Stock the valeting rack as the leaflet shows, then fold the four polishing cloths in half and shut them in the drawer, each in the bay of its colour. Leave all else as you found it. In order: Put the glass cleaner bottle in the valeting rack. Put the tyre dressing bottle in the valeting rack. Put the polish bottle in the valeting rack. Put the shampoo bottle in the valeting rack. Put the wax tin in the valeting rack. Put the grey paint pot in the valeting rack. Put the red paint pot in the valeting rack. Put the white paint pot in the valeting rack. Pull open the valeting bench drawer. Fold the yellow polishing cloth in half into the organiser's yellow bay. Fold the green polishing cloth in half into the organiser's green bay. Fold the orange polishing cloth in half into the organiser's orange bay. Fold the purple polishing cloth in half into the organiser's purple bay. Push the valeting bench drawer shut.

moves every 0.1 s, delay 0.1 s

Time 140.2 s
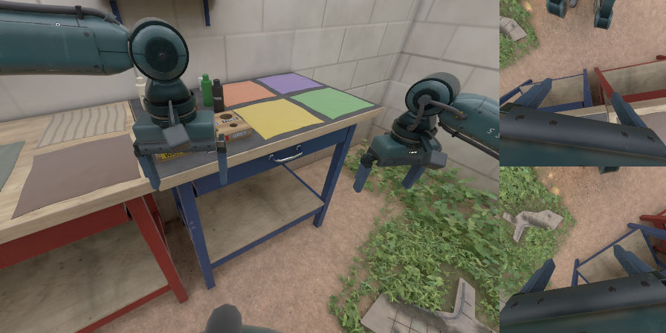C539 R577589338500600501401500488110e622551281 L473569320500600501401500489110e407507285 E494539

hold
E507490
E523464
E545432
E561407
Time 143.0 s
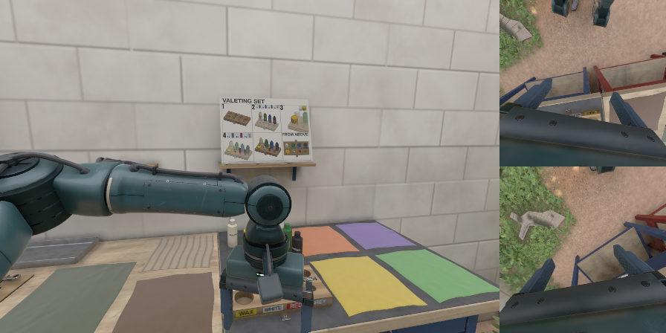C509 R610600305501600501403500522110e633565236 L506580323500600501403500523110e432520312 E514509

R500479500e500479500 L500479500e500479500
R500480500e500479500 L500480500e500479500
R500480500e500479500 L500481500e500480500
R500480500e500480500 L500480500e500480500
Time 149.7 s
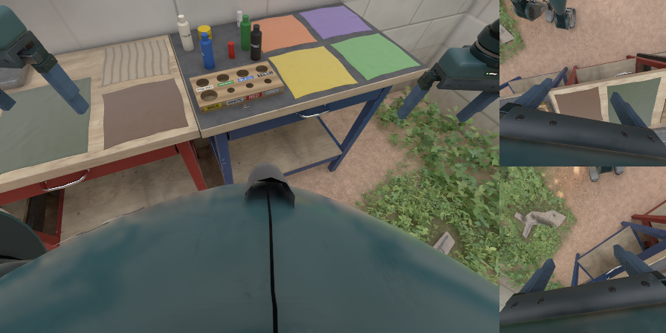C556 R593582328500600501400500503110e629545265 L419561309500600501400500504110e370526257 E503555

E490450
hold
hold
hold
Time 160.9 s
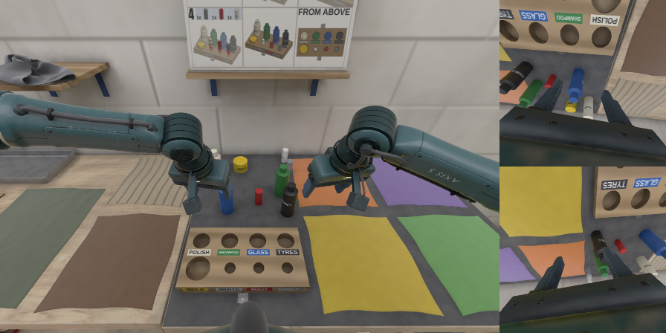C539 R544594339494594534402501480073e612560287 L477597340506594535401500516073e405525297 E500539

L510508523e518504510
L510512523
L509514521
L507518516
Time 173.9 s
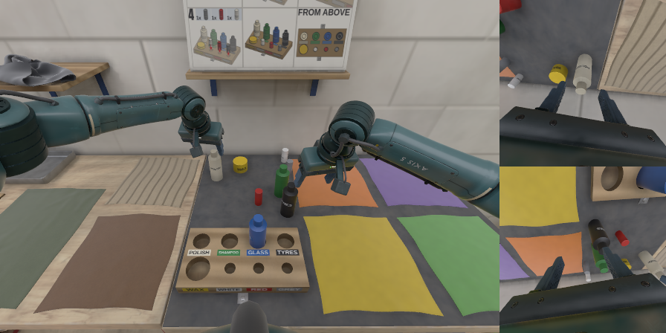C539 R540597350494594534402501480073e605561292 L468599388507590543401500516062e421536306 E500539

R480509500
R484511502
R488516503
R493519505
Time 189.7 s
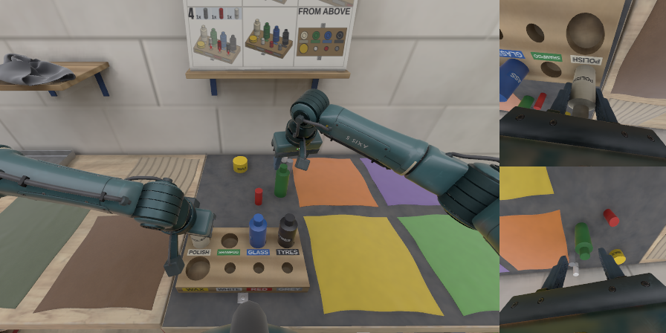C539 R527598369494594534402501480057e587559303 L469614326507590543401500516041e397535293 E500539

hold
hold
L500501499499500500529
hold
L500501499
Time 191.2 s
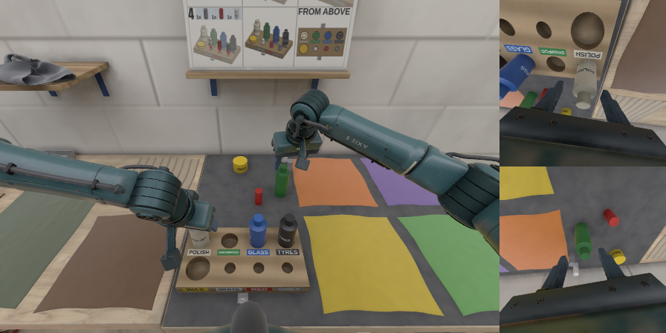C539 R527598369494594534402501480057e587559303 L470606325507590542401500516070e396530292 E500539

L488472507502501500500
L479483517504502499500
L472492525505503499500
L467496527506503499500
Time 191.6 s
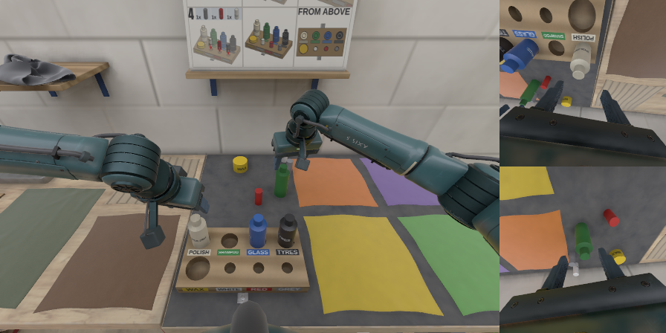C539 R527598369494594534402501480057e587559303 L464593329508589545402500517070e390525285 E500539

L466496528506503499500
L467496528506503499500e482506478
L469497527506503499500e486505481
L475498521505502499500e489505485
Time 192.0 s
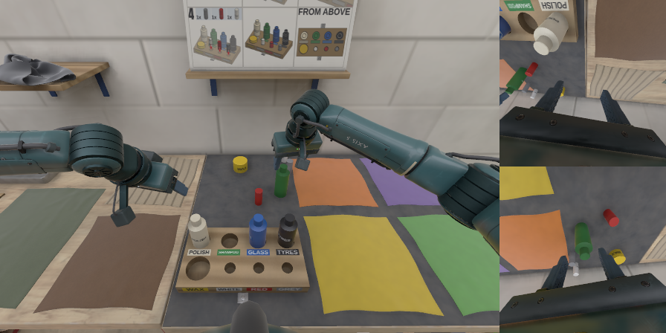C539 R527598369494594534402501480057e587559303 L449591342513584553403500523070e380529273 E500539

L483498515504501499500
L491499508
hold
hold
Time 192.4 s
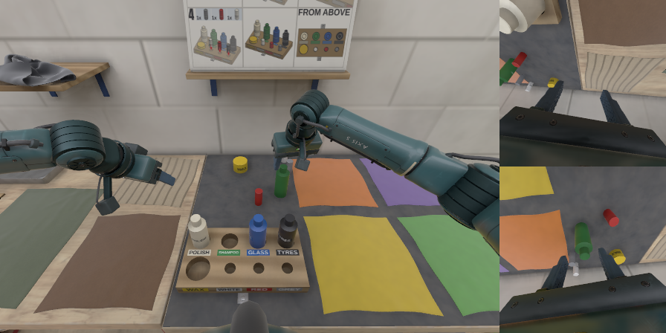C539 R527598369494594534402501480057e587559303 L442591347514581557403500524070e378530270 E500539

hold
R500505502
R499511504
R498517506
R497520507
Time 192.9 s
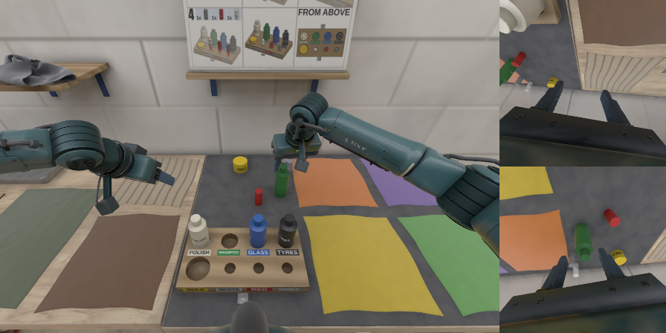C539 R527600370494594534402501480057e587560303 L442591347514581557403500524070e378530270 E500539

R497521507
R498520506
R499521506
R498520507
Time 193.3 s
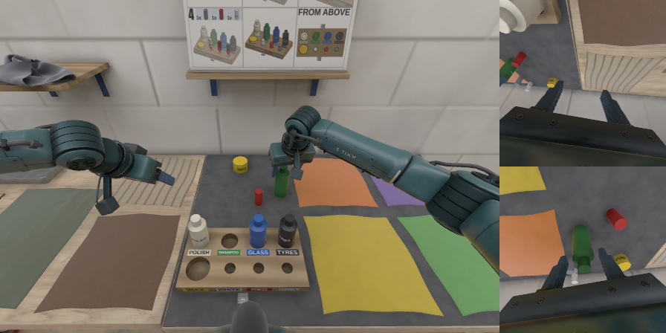C539 R526609372494594534402501480057e584563303 L442591347514581557403500524070e378530270 E500539

R499515506
R500511503
R500506501
hold
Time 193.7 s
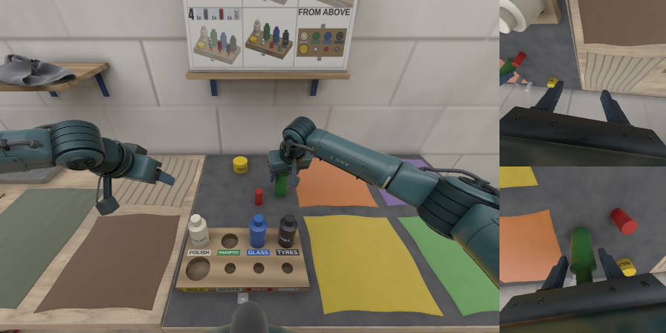C539 R526616375494594534402501480057e582566303 L442591347514581557403500524070e378530270 E500539

hold
R499500500500500500460
R500500500500500500460
R500500500500500500460
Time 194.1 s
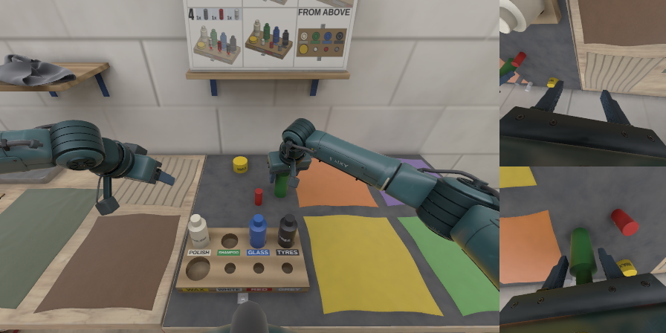C539 R525617375494594534402501480052e582566303 L442591347514581557403500524070e378530270 E500539

R500499500500500500460
R500499500500500500490
R500499500500500500490
R500499500500500500490
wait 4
R500490500e500500500
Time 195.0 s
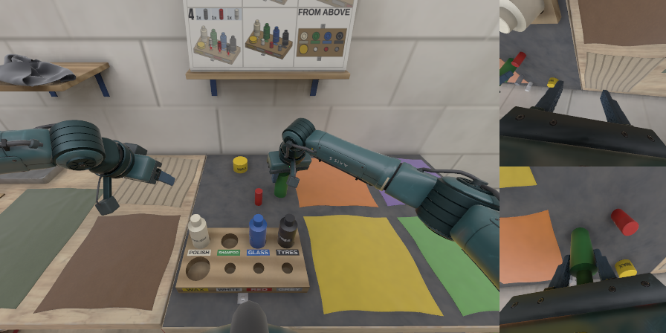C539 R525616375494594534402501480041e582566303 L442591347514581557403500524070e378530270 E500539

R501479500
R501468500
R500462499
R497463497
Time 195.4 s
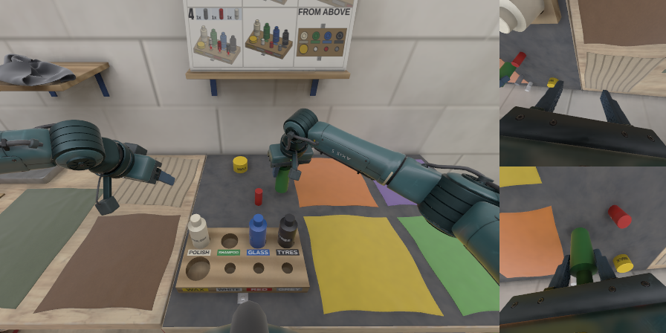C539 R526609375494594534402501480041e582563304 L442591347514581557403500524070e378530270 E500539

R492469494
R482480488
R472490482
R468497478
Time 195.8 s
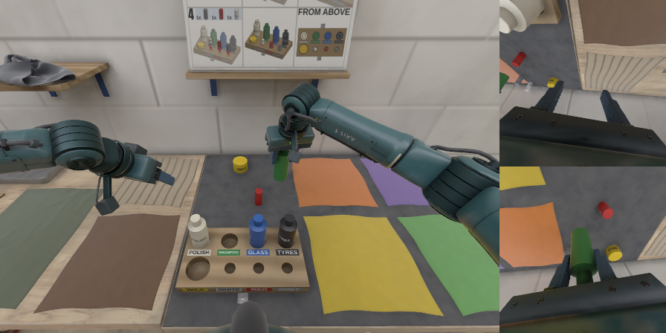C539 R522596372494594534402501480041e581558306 L442591347514581557403500524070e377530270 E500539

R469499478
R468500478
R468501477
R468501476e481507502
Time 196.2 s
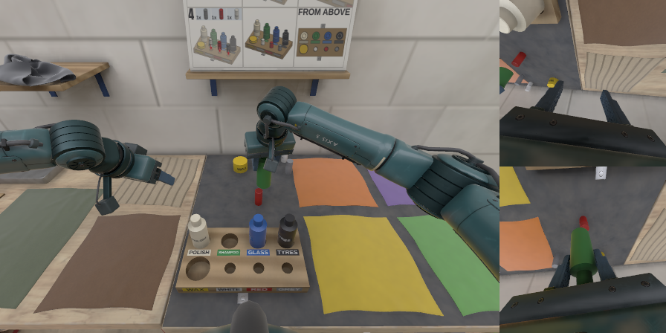C539 R506595361494594534402501480041e573558307 L442591347514581557403500524070e378530270 E500539

R468501476
R470501476500500501500
R473502474 L500500500
R479504471
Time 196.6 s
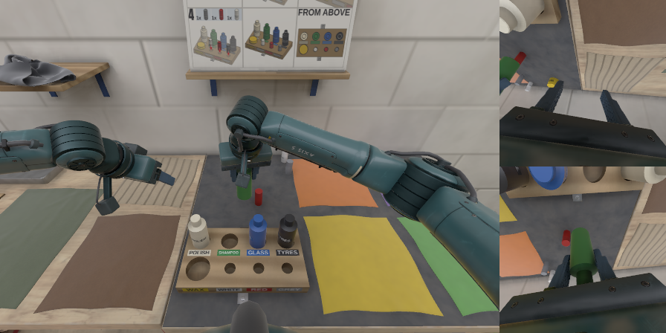C539 R495596352494594534402501480041e567560308 L442591347514581557403500524070e378530270 E500539

R486505468
R493508465
R497511464
R499512466
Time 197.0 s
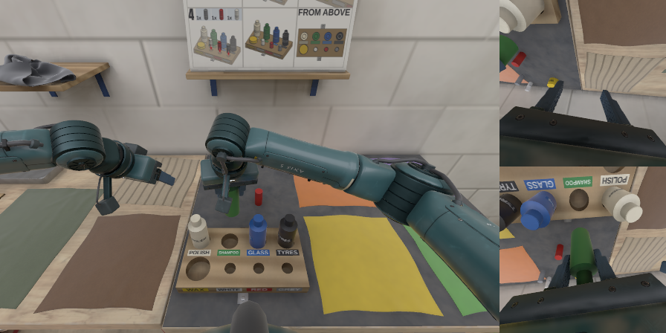C539 R488598338493594535402501480041e564563308 L442591347514581557403500524070e378530270 E500539

R498513471e499514496
R499515481
R499514492
R500508498
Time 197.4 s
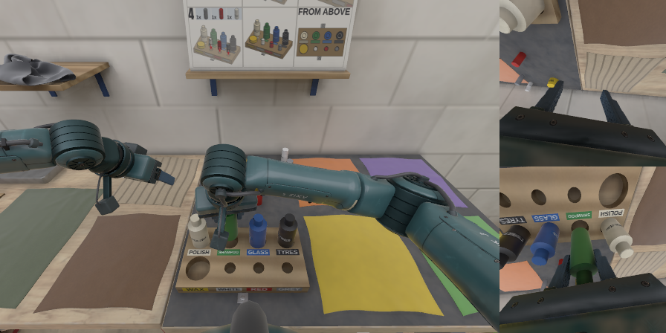C539 R488604326494594535402501480041e565569306 L442591347514581557403500524070e378530270 E500539

hold
hold
R500500499
R499501498
R499503498
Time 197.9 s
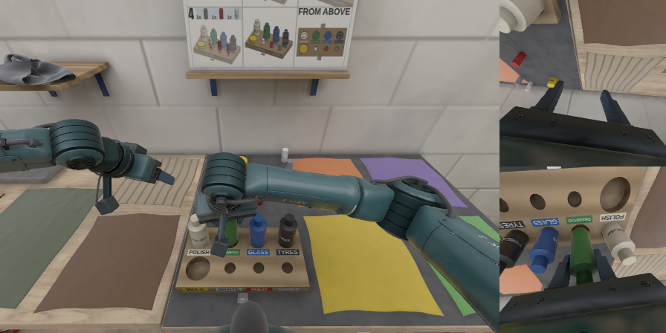C539 R488606326494594534402500480041e565569306 L442591347514581557403500524070e378530270 E500539

R499505499
R499507500
R500507500
R500504500
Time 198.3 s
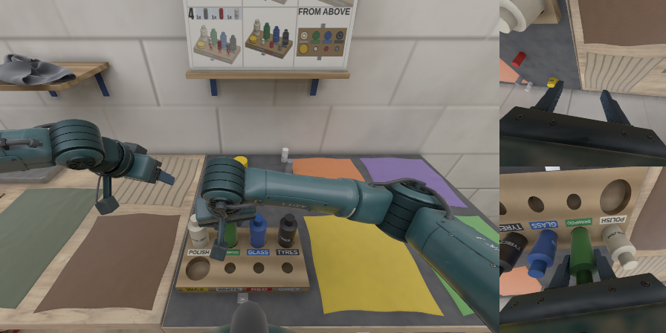C539 R487608325494594534402501480041e565570305 L442591347514581557403500524070e378530270 E500539

hold
hold
hold
R500503499
R499506499
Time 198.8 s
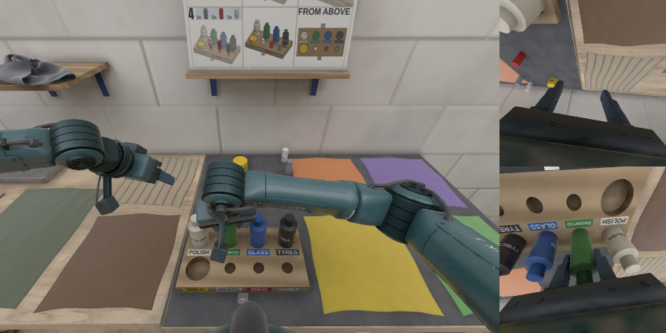C539 R487609325494594535402501480041e565570305 L442591347514581557403500524070e378530270 E500539

R500507499
R501507499
R501508499
R500507499
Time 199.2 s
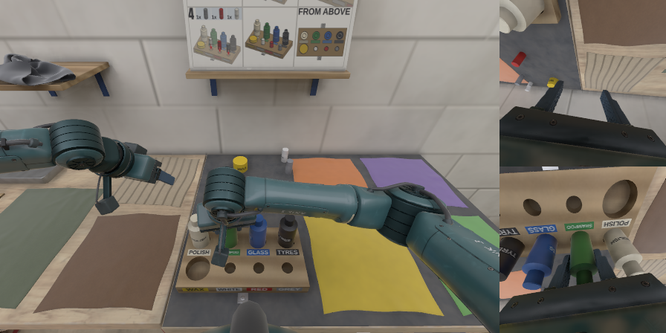C539 R487613325494593535402501480041e565572304 L442591347514581557403500524070e378530270 E500539

R499504499
hold
R500500499
hold
R500500499500500500514
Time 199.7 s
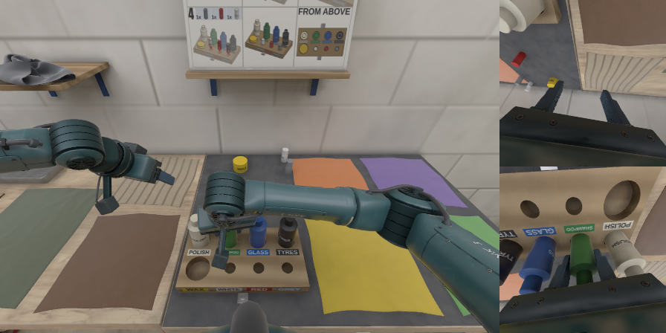C539 R487614325494593535402501480041e565572304 L442591347514581557403500524070e378530270 E500539

R500500499500500500513
hold
hold
hold
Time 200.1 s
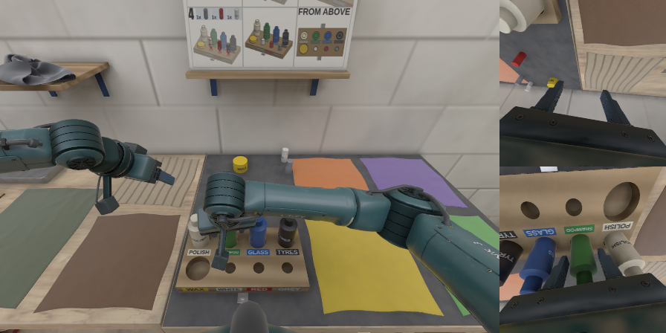C539 R487614325493593535402501480054e565572304 L442591347514581557403500524070e378530270 E500539

hold
R500489500
R500478499
R499466499
R500460499e497473509
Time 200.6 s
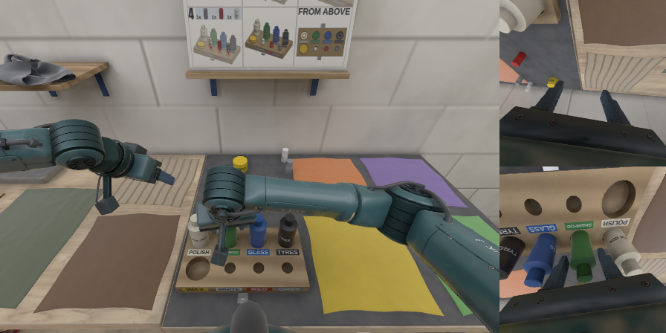C539 R487610325493593535402500480054e565570305 L442591347514581557403500524070e378530270 E500539

R503460502e501466510
R508466507e508464508
R519479516502501500500e519476503
R530491523505502500500
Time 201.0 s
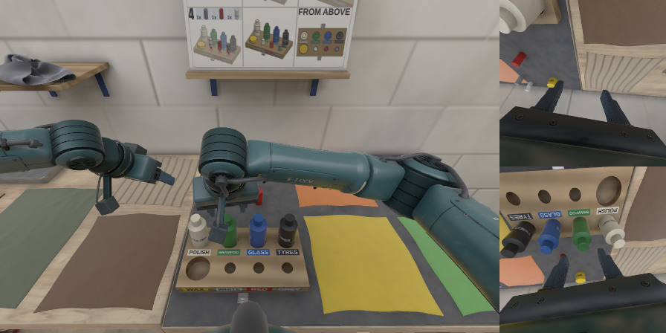C539 R489594326494593535402501480054e566557309 L442591347514581557403500524070e378530270 E500539

R536500528505502501500
R537502531505501501500
R536502531506501500500
R535502530506502500500
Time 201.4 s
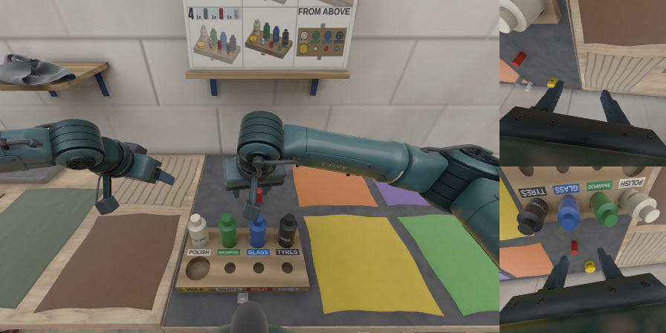C539 R503592338493591542402501483054e580554307 L442591347514581557403500524070e378530270 E500539

R534501529506502501500
R535501529506502501500
R536500528505502501500
R536500527505502501500
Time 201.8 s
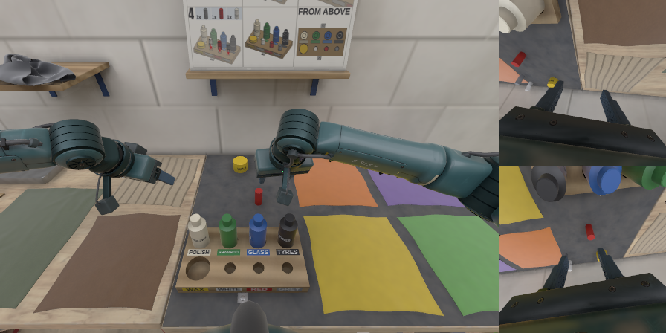C539 R517592350494587550401501485054e592554302 L442591347514581557403500524070e378530270 E500539

R536500528506501500500
R535501530506501500500
R534501531506502501500
R533501529505502501500
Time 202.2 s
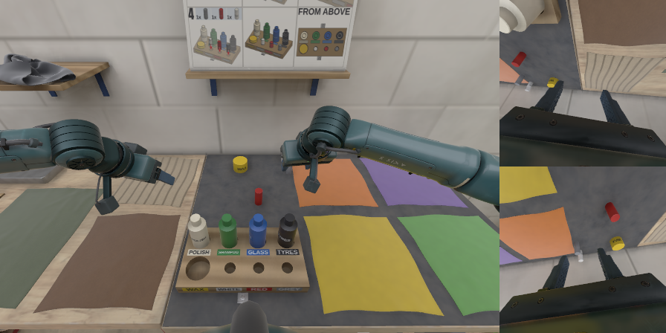C539 R533592363494582556401502487054e602554296 L442591347514581557403500524070e378530270 E500539

R527501523504501501500
R518500516503501500500
R509500508502500500500
R503500503501500500500
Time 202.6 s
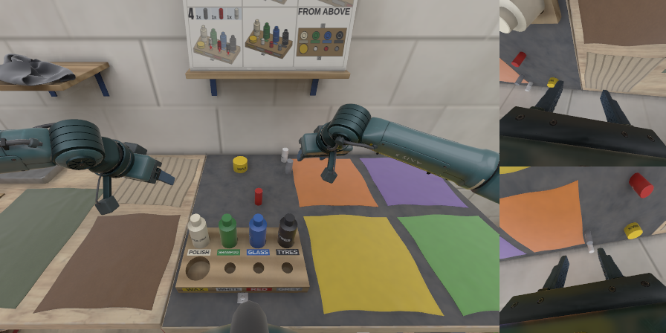C539 R544593373494579561401501489054e606554293 L442591347514581557403500524070e377530270 E500539

R500500500
hold
hold
hold
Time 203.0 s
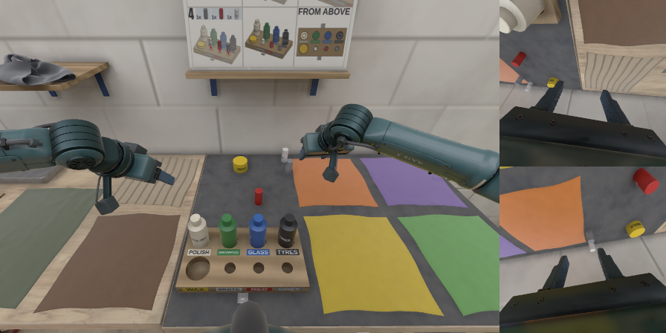C539 R545593374494578562401501489054e606555293 L442591347514581557403500524070e378530270 E500539

L508501508501500500507
L518503518502500499500
L527505526502500499500
L531506530503500499500e528497534
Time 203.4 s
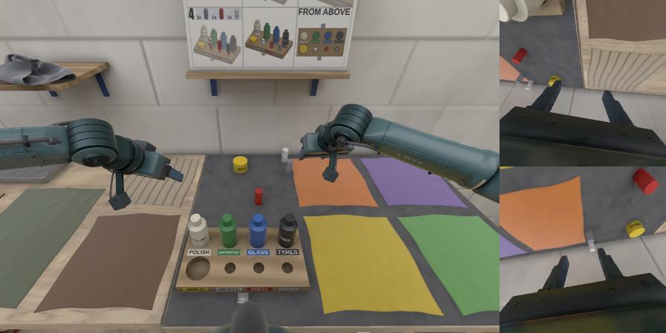C539 R545593374494578562401501489054e606555293 L447591352515580558403500524077e380530275 E500539

L533506532504500499500
L532506532504500499500
L532506531504500499500
L532506530504500499500
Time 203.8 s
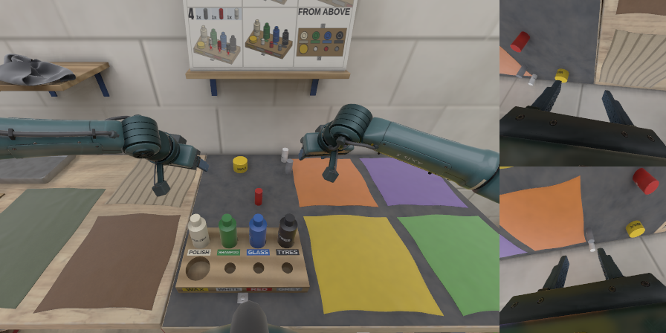C539 R545593374494578562401501489054e606555293 L461594366516577562403500524077e393530289 E500539

L534506529504500499500
L535504528504500499500e535506522
L535503529504500499500e538506521
L534505531504500499500e538508518
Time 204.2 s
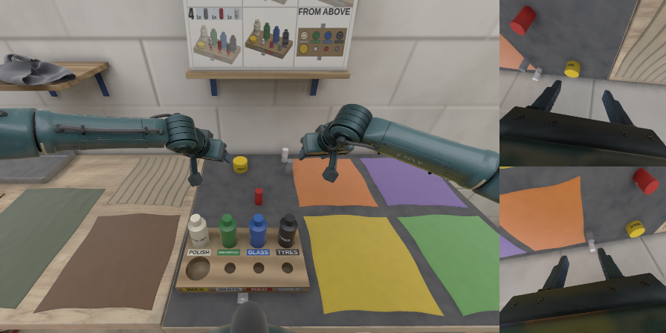C539 R545593374494578562401501489054e606555293 L476596379516574566403500524077e407533299 E500539

L529512531504500499500
L522521530503500499500
L514530527
L508533523
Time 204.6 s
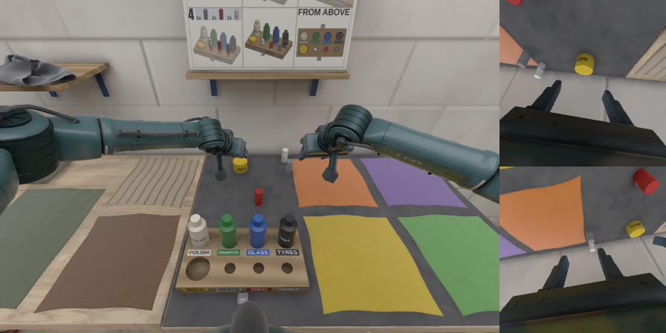C539 R545593374494578562401501489054e606555293 L487603392517570569403501524077e423539306 E500539

L503528518
L501519513
L500509507
L500503502
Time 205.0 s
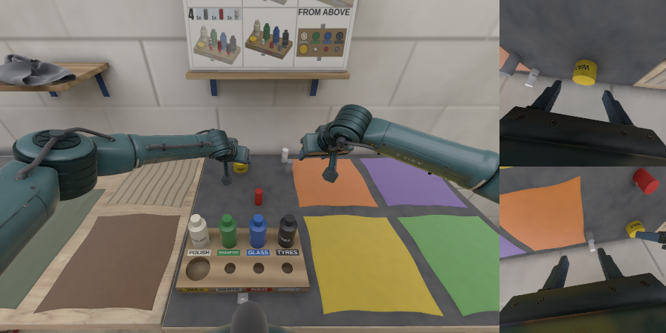C539 R545593374494578562401501489054e606555293 L489614399518570569403501524077e432549308 E500539

hold
hold
L500504504
L501508508
L502512511
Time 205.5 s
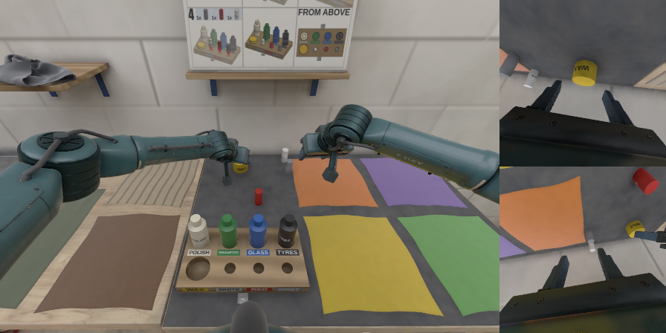C539 R545593374494578562401501489054e606555293 L489615400517570569403501524077e433550308 E500539

L502513513
L502513515
L502513515
L503510512
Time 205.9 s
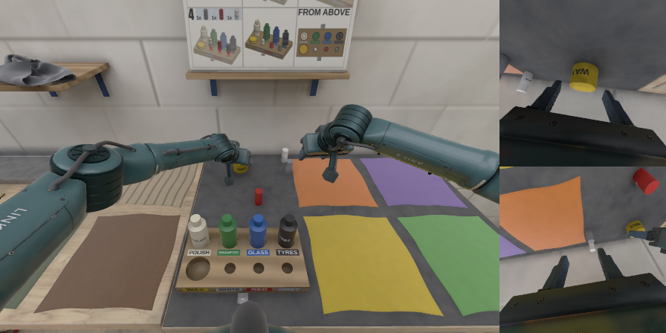C539 R545593374494578562401501489054e606555293 L490621406518570569403501524077e444558308 E500539

L503507508
hold
L500502501
hold
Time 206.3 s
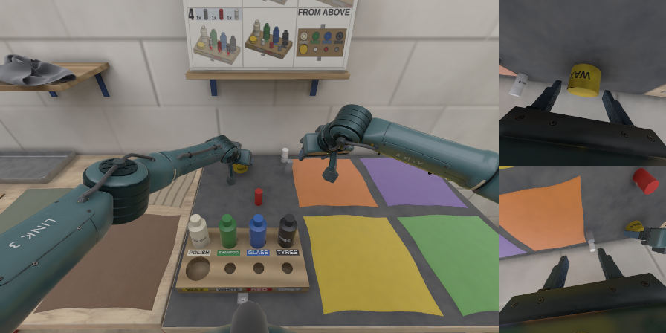C539 R545593374494578562401501489054e606555293 L491623409518570569403501524077e449561307 E500539

hold
L500500500500500500460
L500500500500500500460
L500500500500500500460
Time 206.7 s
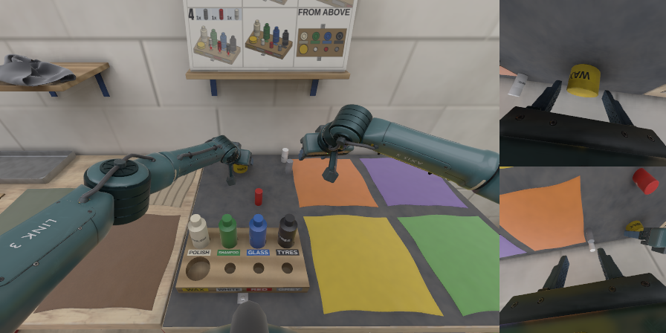C539 R545593374494578562401501489054e606555293 L490623409518570569403501524067e450561307 E500539

L500500500500500500460
L500500500500500500460
L500500500500500500490
L500500500500500500490
L500500500500500500490
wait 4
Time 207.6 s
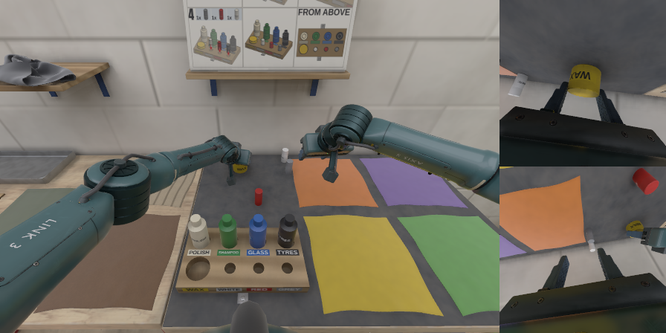C539 R545593374494578562401501489054e606555293 L491623409518570569403501524053e450561307 E500539

L498491495
L495482490e470476505
L490477483500501500500
L487479476500502500500
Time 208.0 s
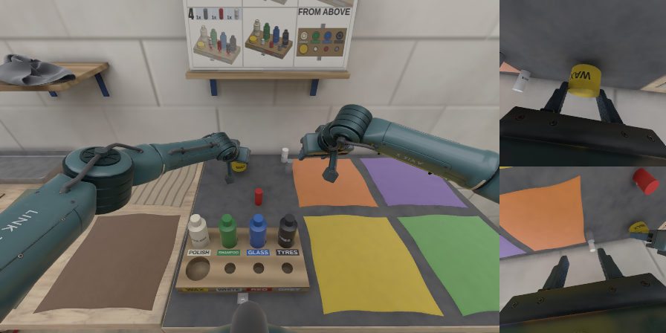C539 R545593374494578562401501489054e606555293 L489617405518570569403500525053e439553309 E500539

L482485471500503500500
L479492469500505500500
L478495469500505500500
L479495469499505500500e460488487
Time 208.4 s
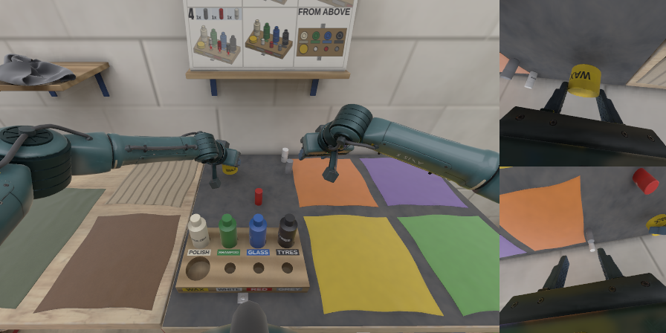C539 R545593374494578562401501489054e606555293 L480613392522570568405500530053e419546305 E500539

L479496468499505500500e462489485
L478496468500505500500e464492484
L478496468500505500500e464494481
L479496468500505500500e467494480
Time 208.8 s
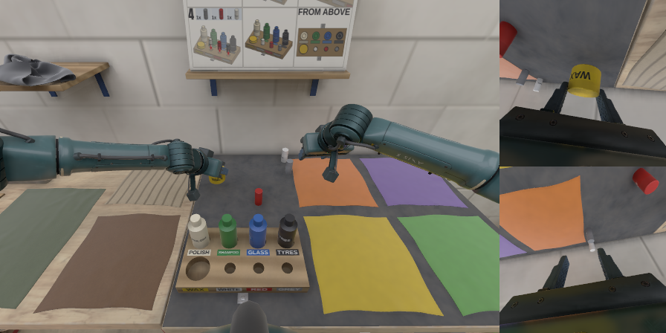C539 R545593374494578562401501489054e606555293 L472611380526570567407500536053e408543300 E500539

Re499503500 L480497468500505500500e469495477
L480498467500505500500e470496477
L481499467500505500500
L482497467500505499500
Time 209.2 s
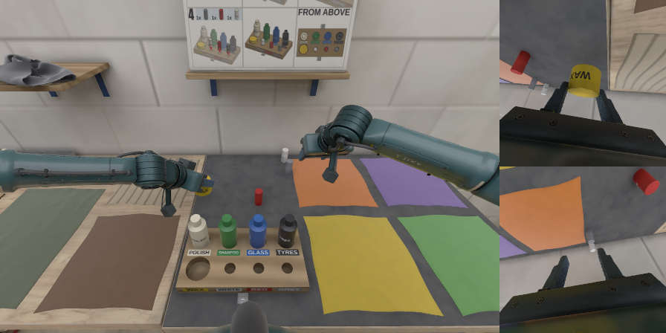C539 R545593374494578562401501489054e606555293 L464610366530570565410500543053e394541291 E500539

L480497467499505500500
L479497468500505500500
L481497468500505500500
L484498467500506500500
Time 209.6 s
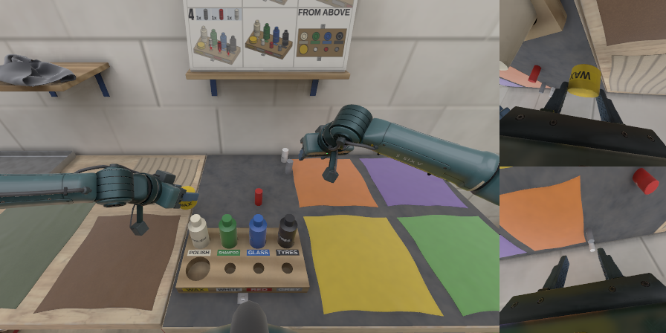C539 R545593374494578562401501489054e606555293 L455609351535570562413500549053e382540278 E500539

L489499463500509500500e482495469
L495501460500511500500e484500469
L499501461500512500500e485505469
L501500462499512500500e486509469
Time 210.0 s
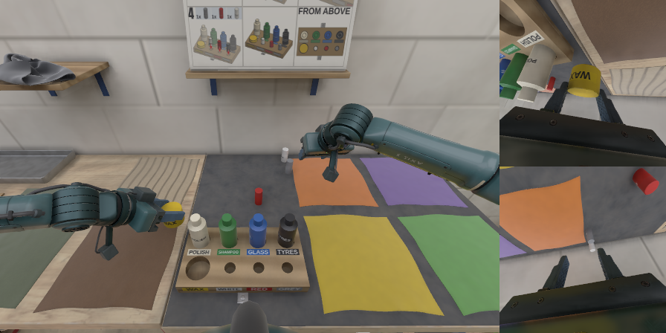C539 R545593374494578562401501489054e606555293 L452608333545570556422500562053e372540261 E500539

L501500461500513500500
L501503459500512500500
L505503462500511500500
L512504468499509500500
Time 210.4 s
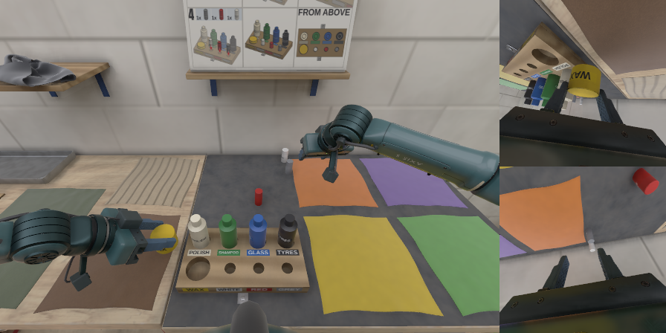C539 R545593374494578562401501489054e606555293 L452609318553570548432500574053e369542251 E500539

L522506478499505500500
L530506487
L535506492
L535506495
